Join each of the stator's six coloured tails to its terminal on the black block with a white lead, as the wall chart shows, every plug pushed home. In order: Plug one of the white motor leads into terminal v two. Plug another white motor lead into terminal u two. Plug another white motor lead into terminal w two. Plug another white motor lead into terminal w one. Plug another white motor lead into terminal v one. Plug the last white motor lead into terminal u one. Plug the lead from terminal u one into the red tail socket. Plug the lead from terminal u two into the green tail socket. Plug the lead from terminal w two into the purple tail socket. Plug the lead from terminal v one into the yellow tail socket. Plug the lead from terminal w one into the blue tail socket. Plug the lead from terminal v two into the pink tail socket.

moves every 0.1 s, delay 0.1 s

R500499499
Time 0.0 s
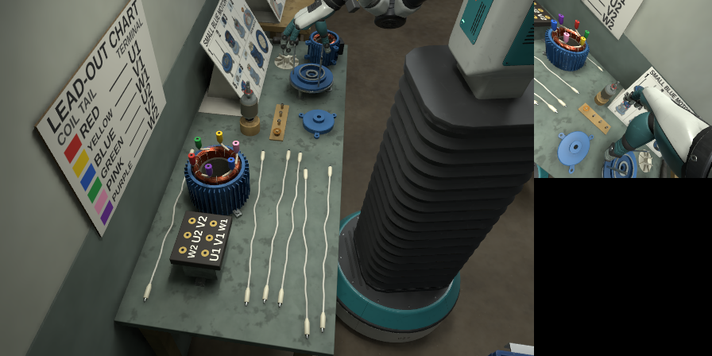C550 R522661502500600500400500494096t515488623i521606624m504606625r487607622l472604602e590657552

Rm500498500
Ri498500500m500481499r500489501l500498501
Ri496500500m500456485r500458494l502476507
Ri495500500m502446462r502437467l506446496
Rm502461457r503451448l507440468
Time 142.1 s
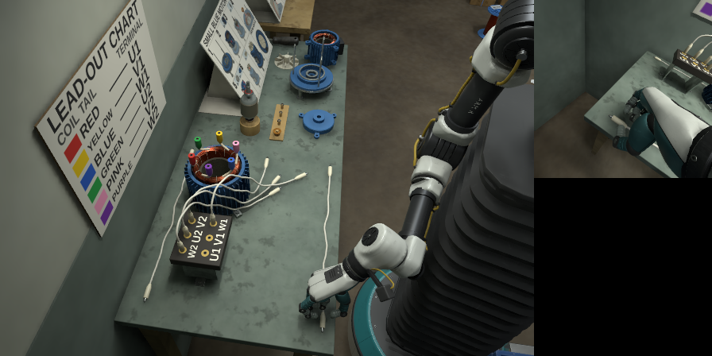C550 R526724338498595469400497496013t517527607i517567608m506544574r491540566l479539560e598672419

R500503497500501500500
R500505496
R500506497
R501507498
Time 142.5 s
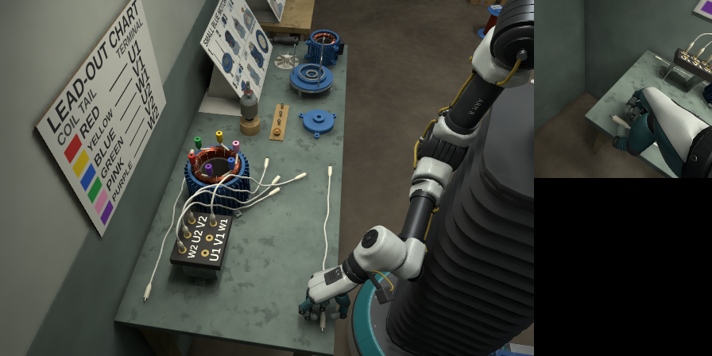C550 R526725337498595469400497497013t517527607i517567608m506544574r491540566l479539560e598672418

R501506499
R501505499
R501503499
R501502499
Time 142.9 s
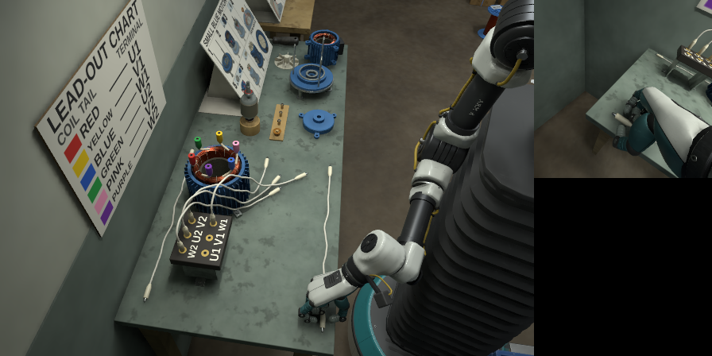C550 R526728337498595469400497497013t517527607i517567608m506544574r491540566l479539560e598672417

R501501500
R501501500
Rt500505500i500495500
hold
Ri500495500
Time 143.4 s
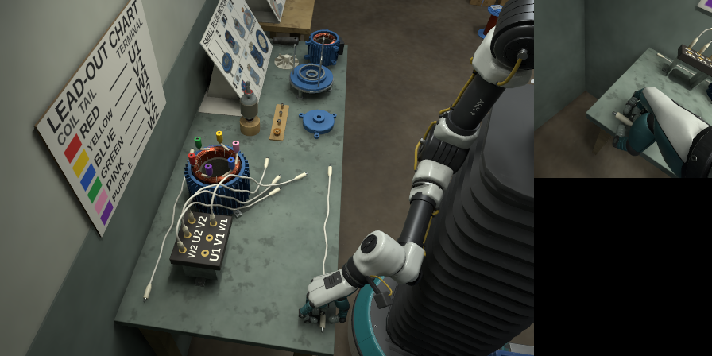C550 R526729337498595469400497497012t517528606i517566608m506544574r491540566l479539560e598672417

Ri501494500
Ri501494500
Rt500502501i501494500
Rt500503501i501494500
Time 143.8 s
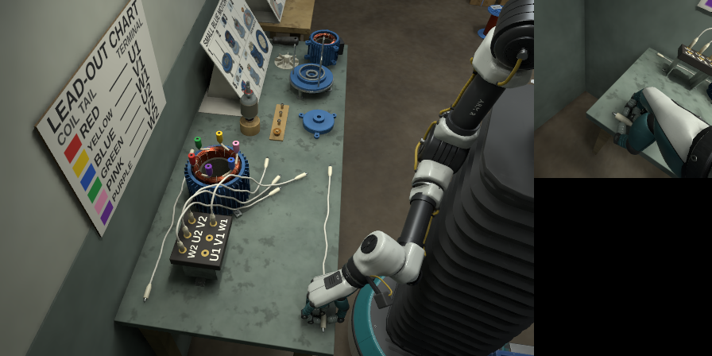C550 R526729337498595469400497497004t518532606i518559608m506544574r491540566l479539560e598672417

Rt500500501i500499499
Rt500501499i500497498m500500499r500500499l500500499
Rt500503498i500496497m500500497r500500497l500500497
hold
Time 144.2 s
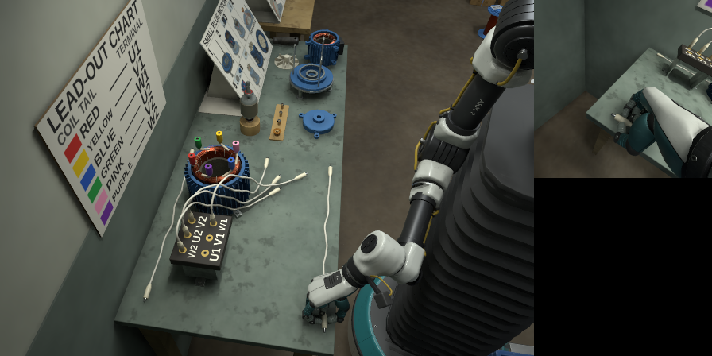C550 R526729337498595469400497497002t518533606i519556608m506544574r491540566l479539559e598672417

Rt500504499i501495498m500500497r499500497l501500497
Rt500503499m500500497r499500497
Rm500500497r500500497l501501498
Rm500500497r500500497l500500498
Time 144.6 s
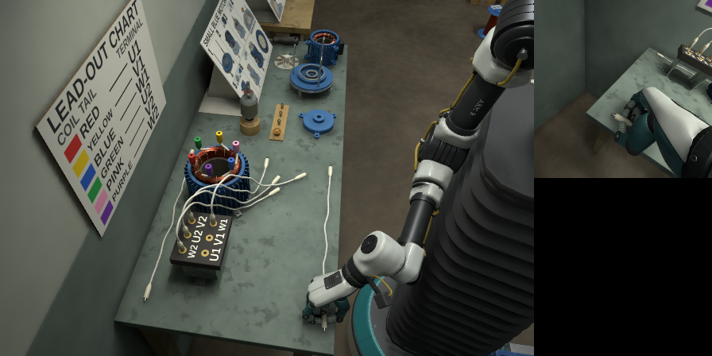C550 R526729337498595469400497497001t518534606i519556608m506544570r490540562l479539556e598672417

hold
Rm500500497r500501498l500501498
hold
R500499499
R500496499r500501499
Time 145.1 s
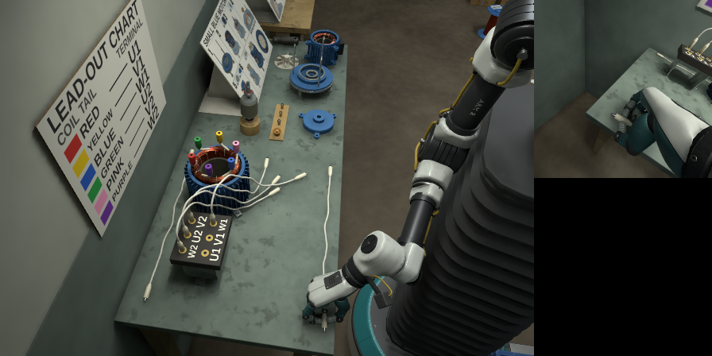C550 R526729337498595469400497497001t518534606i519556608m506544565r490541559l479541553e598672417

R500493499
R501491499t500501499i501496498
R501490499i501497498m500500501r500500501l500500501
R501488499m500500502
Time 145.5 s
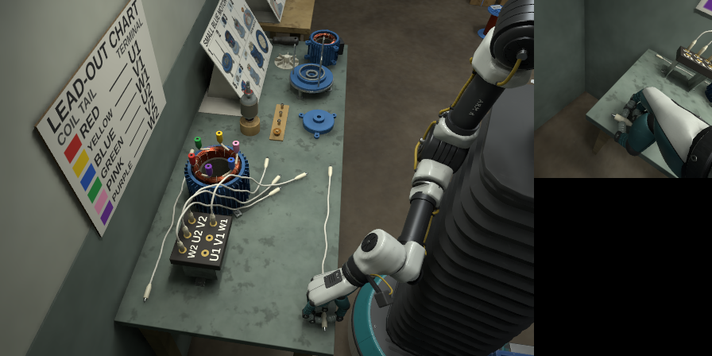C550 R526727337498595469400497497001t518534606i519556609m506544565r490542558l479541553e598672417

R501488499r500500502l500499502
R501488499m500500502
R501491499
hold
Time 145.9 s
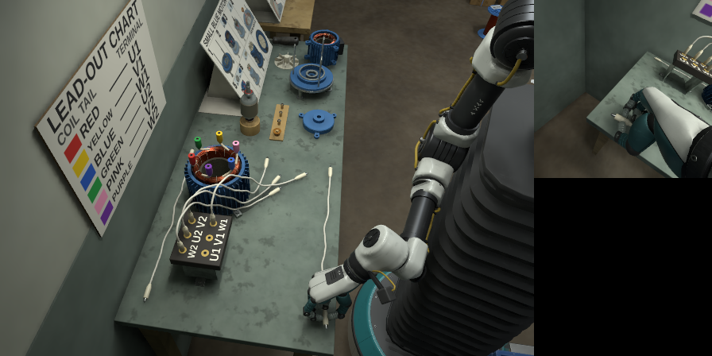C550 R526722336498595469400497497001t518534606i519556609m506544567r490542560l479540554e598672418

hold
hold
R500492499501500500500t500503498i500494497
R499484499502499501500t500505497i501493496m500500498r500500498l500501498
R499473500503499502500m500500497
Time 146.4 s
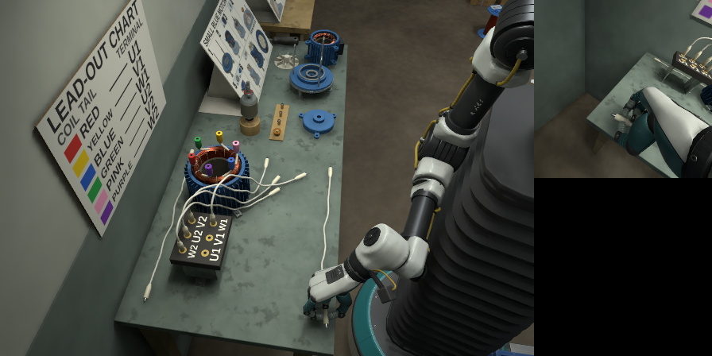C550 R526721337498595470400497497001t518534606i519556608m506544568r490542560l479540555e598672418

R499466500504499502500t500506497i501492496r499501497l500501498
R500459500505499502500m500501498l500501498
R499455499506498502500t501506497m500501498r500501498
R498454499506498502500t501508496i502491495
